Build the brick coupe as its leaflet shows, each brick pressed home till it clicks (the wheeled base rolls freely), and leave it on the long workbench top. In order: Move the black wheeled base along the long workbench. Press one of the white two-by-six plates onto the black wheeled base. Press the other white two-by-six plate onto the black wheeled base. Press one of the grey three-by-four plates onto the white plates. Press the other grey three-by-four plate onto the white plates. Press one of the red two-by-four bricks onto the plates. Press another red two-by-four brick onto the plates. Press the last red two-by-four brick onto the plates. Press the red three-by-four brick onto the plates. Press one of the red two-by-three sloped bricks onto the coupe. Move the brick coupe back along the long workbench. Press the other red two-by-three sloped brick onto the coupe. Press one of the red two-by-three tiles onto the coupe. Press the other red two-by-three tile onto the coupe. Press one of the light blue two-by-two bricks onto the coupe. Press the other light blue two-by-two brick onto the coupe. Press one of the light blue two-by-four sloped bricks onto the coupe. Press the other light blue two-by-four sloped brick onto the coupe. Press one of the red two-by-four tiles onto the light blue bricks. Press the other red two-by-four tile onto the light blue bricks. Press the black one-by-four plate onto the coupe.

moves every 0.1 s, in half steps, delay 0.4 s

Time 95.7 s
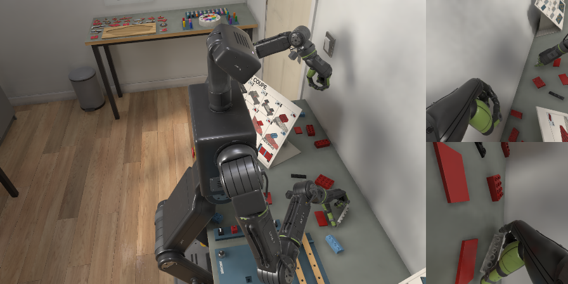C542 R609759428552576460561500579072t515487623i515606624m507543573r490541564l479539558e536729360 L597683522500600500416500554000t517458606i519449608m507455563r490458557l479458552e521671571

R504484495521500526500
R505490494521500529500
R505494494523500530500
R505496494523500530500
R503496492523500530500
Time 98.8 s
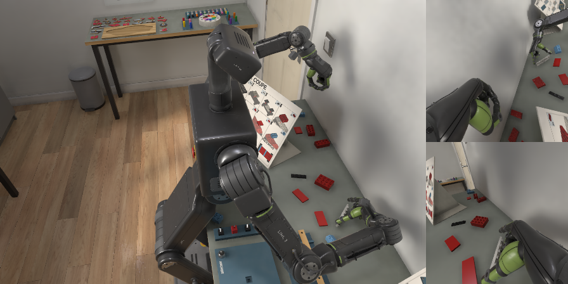C542 R611752426446573541561500580072t515487623i515606624m507543574r490541566l479539560e554720360 L597683522500600500416500554000t517458606i519449608m507455563r490458557l479458552e521670571

R498514499
hold
hold
hold
hold
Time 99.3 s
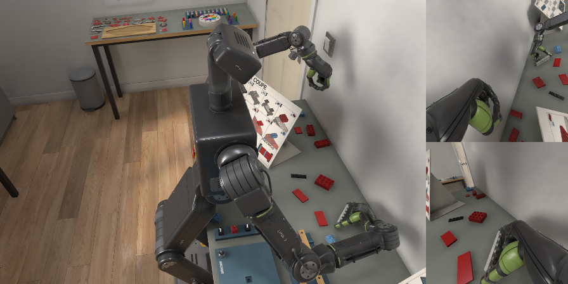C542 R611759426446573541561500580072t515487623i515606624m507543574r490541566l479539560e553721362 L597683522500600500416500554000t517458606i519449608m507455563r490458557l479458552e521670571

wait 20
Rt500505501i500496501
hold
Rt500506501i500495501
Rt500505501i500494501
Rt500508502i500491502l500500499
Rt500515503i500485503m500500497r500500497l500500497
Rt501521503i501480503l501500497
Rm500500497r500500497
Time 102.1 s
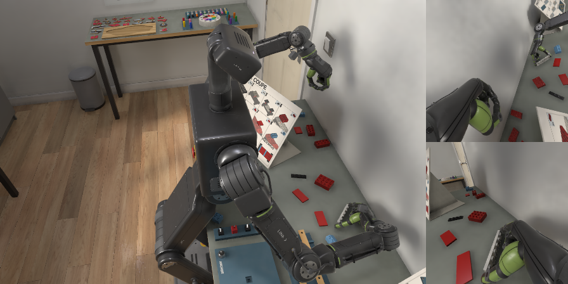C542 R611759426446573541561500580065t515492624i515602625m507543574r490541566l479539560e553721362 L597683522500600500416500554000t517458606i519449608m507455563r490458557l479458552e521670571

Rt500520502m500500497r500500497l501501498
Rm500500497l500500498
Rm500500497r500500497l500500498
R498496499m500500497r500500497l500500498
R497486500498498496500
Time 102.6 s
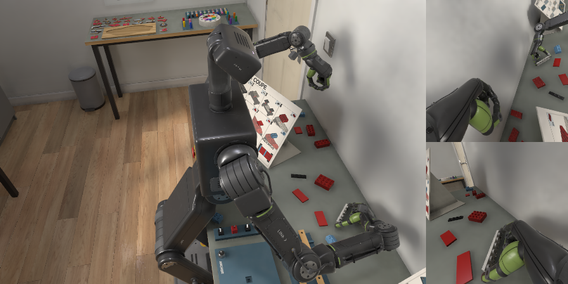C542 R611759425446573541561500580062t515493624i515599625m507543571r490541563l479539557e553721362 L597683522500600500416500554000t517458606i519449608m507455563r490458557l479458552e521670571

R497476500493498490500m500500497r500501497l500501498
R494478501487498480500
R493482502485496474500
R493486502483494470500m500501499r499501499l500501499
R493490502483494470500
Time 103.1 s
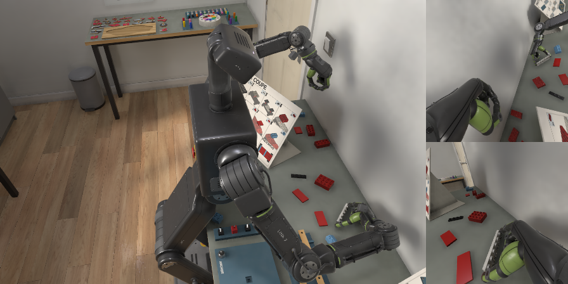C542 R611758426446574541560500580062t515494624i515599625m507543566r490540559l479540553e553721361 L597683522500600500416500554000t517458606i519449608m507455563r490458557l479458552e521670571

R490492503483496470500
R490494503483496470500
R492494504484496468500
R493496502483496470500
R492496501483494470500
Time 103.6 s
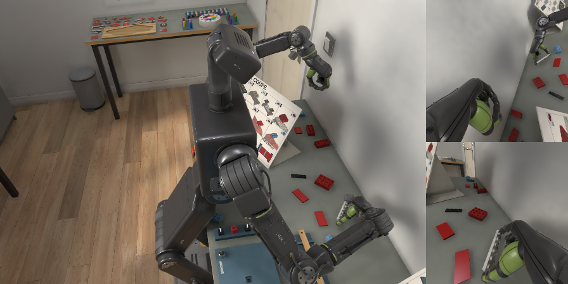C542 R611755426465590527556497583063t515494624i515599625m507544563r490542556l478541551e550721356 L597683522500600500416500554000t517458606i519449608m507455563r490458557l479458552e521670571

R492498501483494470500
R493498502481496468500
R493498502481496468500
R492500501483496470500
R492500501483494470500
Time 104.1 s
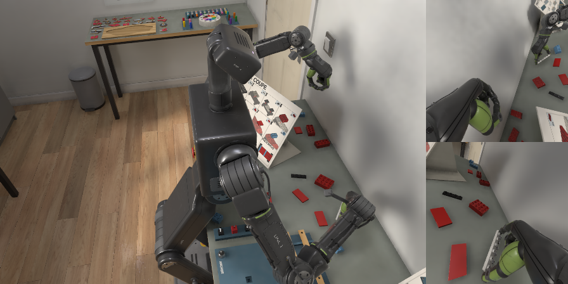C542 R610754426493599510552495585063t515494624i515599625m507544563r490542556l478542551e546721352 L597683522500600500416500554000t517458606i519449608m507455563r490458557l479458552e521670571

R492502504483494470500
R493502502483496470500
R490504503481496468500
R492504501481496468500
R492506501483496470500
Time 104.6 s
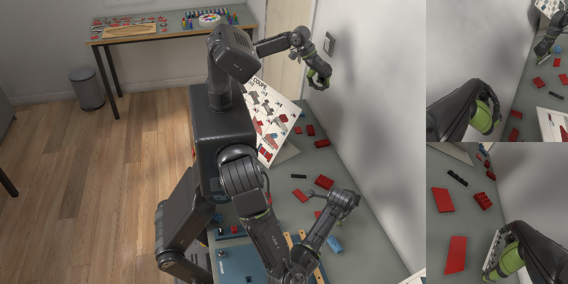C542 R609754426522597493546495588063t515494624i515599625m507544563r490542556l478542551e541723351 L597683522500600500416500554000t517458606i519449608m507455563r490458557l479458552e521670571

R493508502484494468500
R494510501483494470500
R493514500483496472500t502520503m500501499r500501499
R494520498490498480500
R496522499496498489500
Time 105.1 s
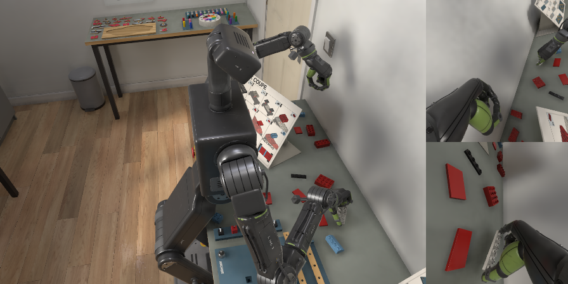C542 R609755427550584479542498591063t515494624i515599625m507544563r490542556l478542551e535726353 L597683522500600500416500554000t517458606i519449608m507455563r490458557l479458552e521670571

R498514499
R498504499498500499500
Rt499519502
hold
hold
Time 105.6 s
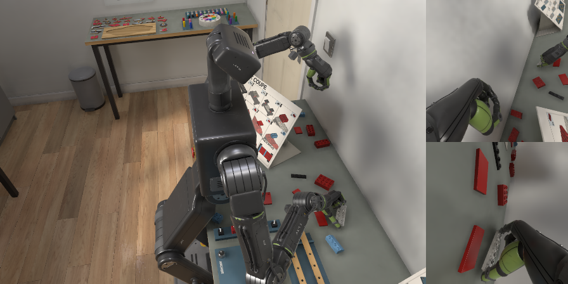C542 R608759427567569472538500592063t516494625i515599625m507545562r490543556l478542551e527729354 L597683522500600500416500554000t517458606i519449608m507455563r490458557l479458552e521671571

hold
R500498497
R501498496
hold
hold
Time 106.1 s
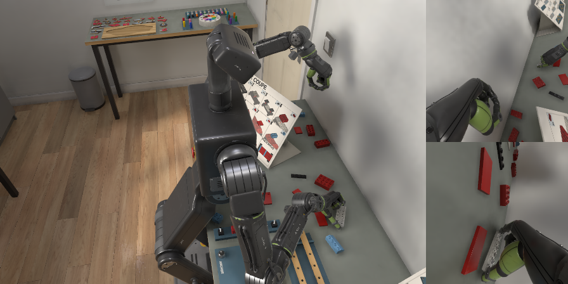C542 R608760427568568472538500592063t515494625i515599625m507545562r490543556l478542551e527729355 L597683522500600500416500554000t517458606i519449608m507455563r490458557l479458552e521671571

hold
R497500498
R498502499
R498504499
R498504499
R500504497
R500504497
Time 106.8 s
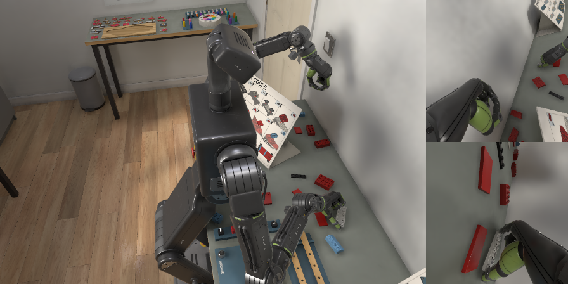C542 R608760427568568472538500592063t515494625i515599625m507545562r490543556l478542551e527729354 L597683522500600500416500554000t517458606i519449608m507455563r490458557l479458552e521671571

hold
R498498499
hold
hold
hold
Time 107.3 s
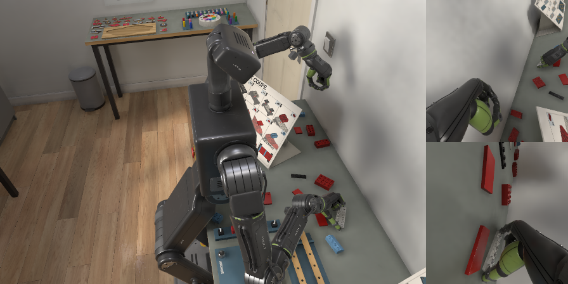C542 R609762427568568472538500593063t515494625i514599625m507545562r490543556l478542551e527729355 L597683522500600500416500554000t517458606i519449608m507455563r490458557l479458552e521671571

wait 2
Rt501516502i500485502
Rt500506501i500494501
Rt500499500i500501500
Rt500497500i500503500
Rt500496499i500504499
Rt501496499i501505499m500499505r500499502l500499501
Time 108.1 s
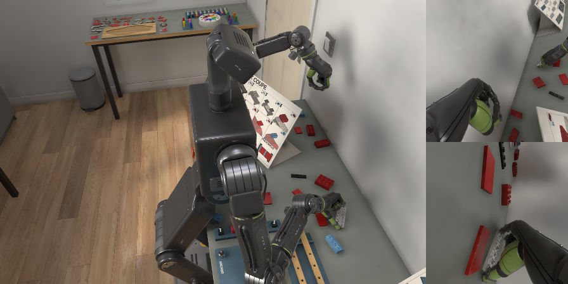C542 R609762427568568472538500592063t515494624i514599625m507545562r490543556l478542551e527729355 L597683522500600500416500554000t517458606i519449608m507455563r490458557l479458552e521671571

Ri501504499m500499506r500498506l501498505
Rm500500506r500499505l500499504
Rm500500506r500499503l500499502
Rm500499505r500500502l500500502
Rm500499504r500500502
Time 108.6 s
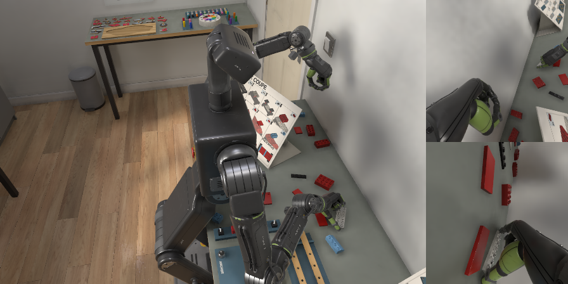C542 R609762427568568472538500592071t515488623i515605624m507544565r490542557l478541552e527729355 L597683522500600500416500554000t517458606i519449608m507455563r490458557l479458552e521671571

Rr500500502
R500496497r500500502l501500502
R498488496r500500502
R498478496r500500502
R497464498l500500501
R497454500r500499501
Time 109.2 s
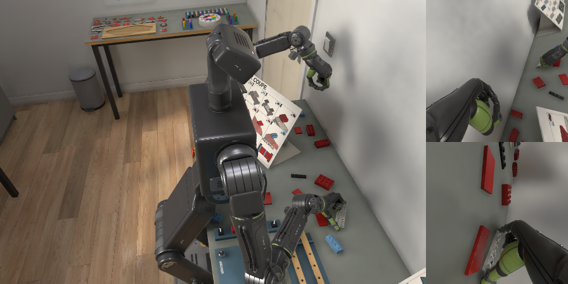C542 R609762427568568472538500592072t515487623i515606624m507543574r490541563l478540557e527729355 L597683522500600500416500554000t517458606i519449608m507455563r490458557l479458552e521671571

R498468499
R500488497
R500496497
hold
hold
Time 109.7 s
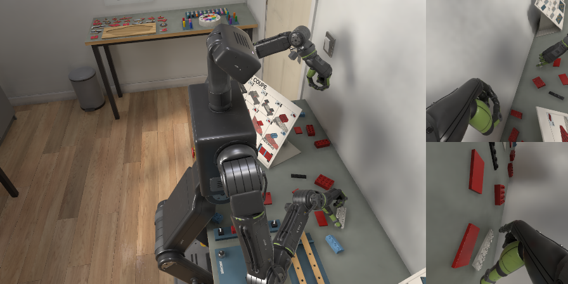C542 R608754427568568472538500593072t515487623i515606624m507543574r490540565l478540559e529728354 L597683522500600500416500554000t517458606i519449608m507455563r490458557l479458552e521671571

R498486499
R498472499
R498464499
R497466498
R497478498
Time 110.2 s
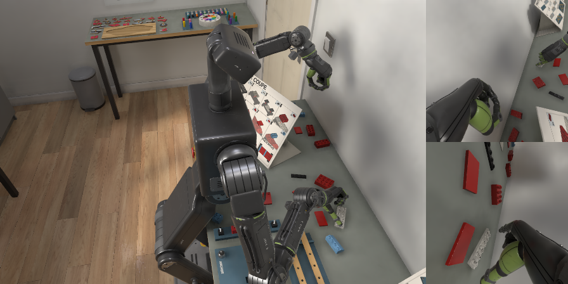C542 R608753427568568472538501592072t515487623i515606624m507543574r490540566l478540559e529728354 L597683522500600500416500554000t517458606i519449608m507455563r490458557l479458552e521671571

R498492499
hold
hold
hold
hold
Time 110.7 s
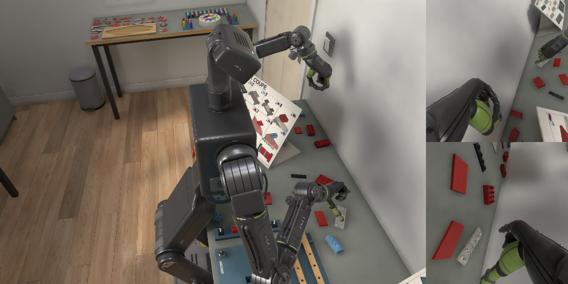C542 R608746427568568472538500592072t515487623i515606624m507543574r490540566l478540559e532727354 L597683522500600500416500554000t517458606i519449608m507455563r490458557l479458552e521671571

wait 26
Re526484482
Re551464466
Re561454463
Re561452469
Re559452475
Re557450478
Re555448484
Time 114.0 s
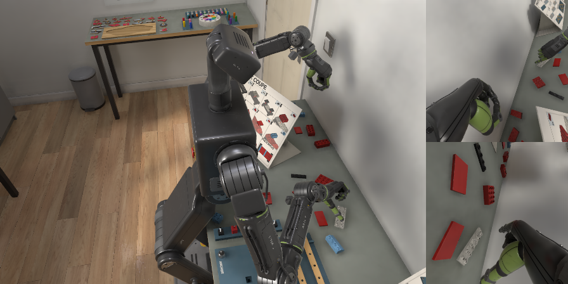C542 R608746427568568472538501592072t515487623i515606624m507543574r490540566l478540559e537724350 L597683522500600500416500554000t517458606i519449608m507455563r490458557l479458552e521671571

R498498499502500501500e553448490
R498498499e552448494
Re551448499
Re549446502
Re548446506
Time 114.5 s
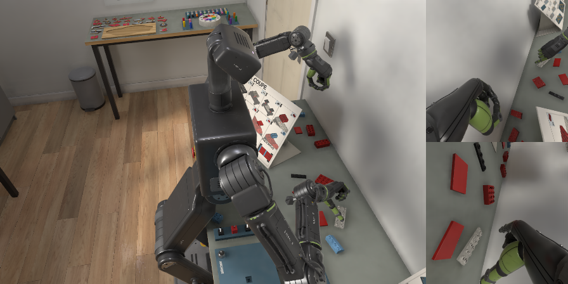C542 R608746427568568472538500592072t515487623i515606624m507543574r490540566l478540559e553710343 L597683522500600500416500554000t517458606i519449608m507455563r490458557l479458552e521670571

Re546446509
Re544446515
Re544442521
Re542444524
Re541442529
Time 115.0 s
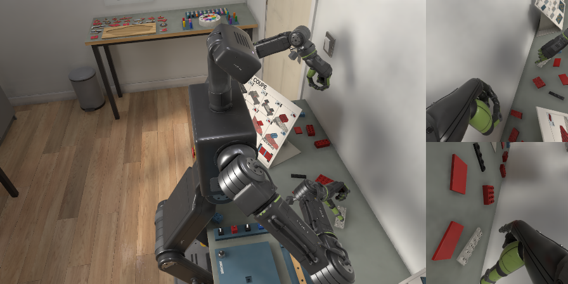C542 R608746427568568472538500592072t515487623i515606624m507543574r490540566l478540559e567696343 L597683522500600500416500554000t517458606i519449608m507455563r490458557l479458552e521670571

Re534448528
hold
hold
hold
hold
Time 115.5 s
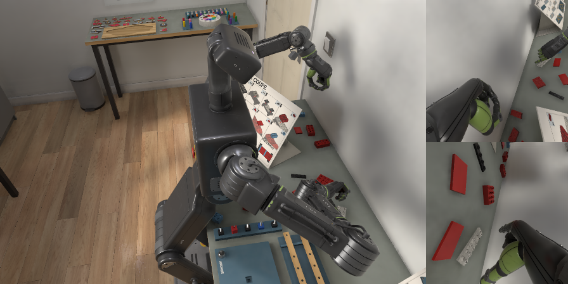C542 R608746427568568472538500592072t515487623i515606624m507543574r490540566l478540559e578680349 L597683522500600500416500554000t517458606i519449608m507455563r490458557l479458552e521671571

hold
R500488497500508503500t500508502i500492502
R501478498502516507500t500512502i500488502
R502468501507522510500t500512501i500486501e510486513
R502462501508528513500t500510498i500488494e514482515
R501460498508532513500t500509493i500489488e512484517
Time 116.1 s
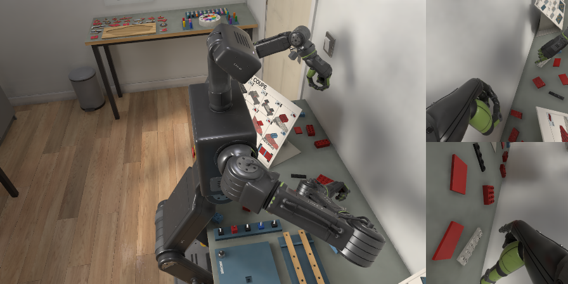C542 R608746427567568472538500592072t515487623i515606624m507543574r490540566l478540559e580677350 L597683522500600500416500554000t517458606i519449608m507455563r490458557l479458552e521670571

R501458498510534513500t500511486i501489483
R501458498512532514500t500510484i501490488
R501458498510532513500t501511489i501490495
R503458500512532511500t501512495i501489499
R504458498513534510500t501510498i500495500
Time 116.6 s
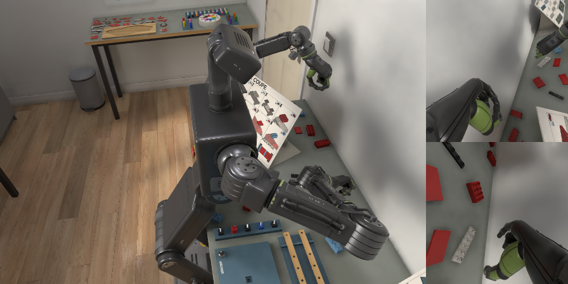C542 R609738427553576462558500581043t516505622i515584619m507543574r490540566l478540559e583674354 L597683522500600500416500554000t517458606i519449608m507455563r490458557l479458552e521670571

R504458498513534510500t501509499i501495500
R504462498514532508500t500501499i501495498m500500499r500500499e507486510
R504480495515532506500t500497500i501498500m499500500r500501500
R502500494515532506500t500500501
R499520494517532508500t500503500i499501501m500500501r500500501
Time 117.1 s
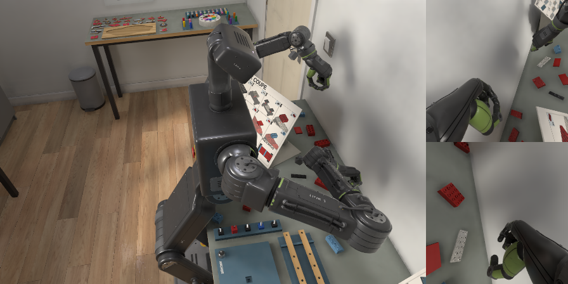C542 R609727427530586459580500559017t517524607i517568608m507543574r490540566l478540559e584671357 L597683522500600500416500554000t517458606i519449608m507455563r490458557l479458552e521670571

R501532496516532505500i499498500
R500538497515532504500t501509496i501490496m500500498r500500498l501500499
R498536496516532502500t500501500i500501500m500501500r500500499l500499501
R498536496517532500500t500499501i499503501m500500501r500500501
R501538496517534500500i499505502r500500501l500500501e492530501
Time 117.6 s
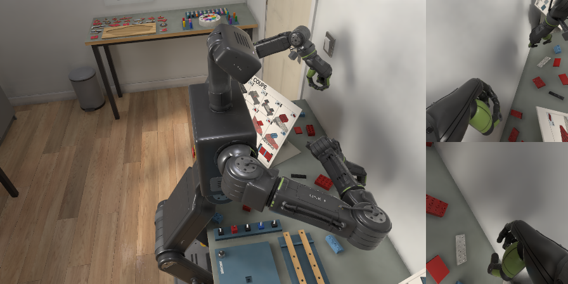C542 R609725426511593466595500532012t517527607i518565608m506543574r490540566l478540559e585673358 L597683522500600500416500554000t517458606i519449608m507455563r490458557l479458552e521670571

R501538496517532500500e492526504
R498536496518532499500
R498536496517532498500
R500536497515532496500
R500534497516532495500
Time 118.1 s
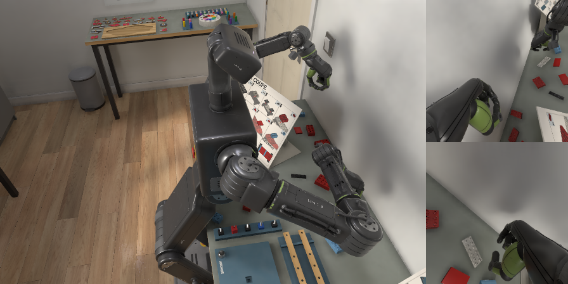C542 R609736427500598479600500501009t517529606i518565608m506543574r490540566l478539560e583682359 L597683522500600500416500554000t517458606i519449608m507455563r490458557l479458552e521670571

R498530496515528494500
R499532494508518496500
R498532496504508498500
R497520498
hold
